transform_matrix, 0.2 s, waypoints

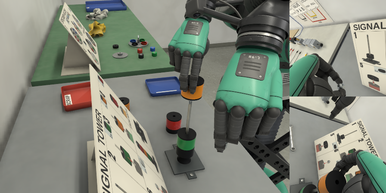R 434 299 258, 0 -1 -100, 54 84 -1, 42, tips 15 17 124, 24 75 126, 6 74 125, -10 43 55, -22 42 51. L 457 512 272, 1 0 -100, -56 -83 -1, 2, tips 14 -35 124, 17 -58 125, 6 -45 63, -10 -43 56, -22 -42 51. Base. Camera 614 761 518, -12 -84 -53, -99 15 -1
right matrix: -0.839 0.544 -0.002 0.434 0.544 0.839 -0.007 0.299 -0.002 -0.007 -1.000 0.258; gripper: 0.042; thumb: 0.015 0.017 0.124; index: 0.024 0.075 0.126; middle: 0.006 0.074 0.125; ring: -0.010 0.043 0.055; little: -0.022 0.042 0.051
left matrix: 0.826 -0.564 0.007 0.457 -0.564 -0.826 0.003 0.512 0.004 -0.007 -1.000 0.272; gripper: 0.002; thumb: 0.014 -0.035 0.124; index: 0.017 -0.058 0.125; middle: 0.006 -0.045 0.063; ring: -0.010 -0.043 0.056; little: -0.022 -0.042 0.051
base: 0.000 0.000 0.000

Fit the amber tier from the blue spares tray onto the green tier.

right matrix: -0.838 0.545 -0.001 0.435 0.545 0.838 -0.007 0.299 -0.003 -0.006 -1.000 0.250; gripper: 0.028; thumb: 0.016 0.032 0.122; index: 0.023 0.066 0.125; middle: 0.006 0.068 0.124; ring: -0.010 0.044 0.055
left matrix: 0.826 -0.564 0.007 0.457 -0.564 -0.826 0.003 0.512 0.004 -0.006 -1.000 0.272; gripper: 0.001; thumb: 0.016 -0.046 0.121; index: 0.018 -0.049 0.122; ring: -0.011 -0.042 0.056; little: -0.021 -0.041 0.051
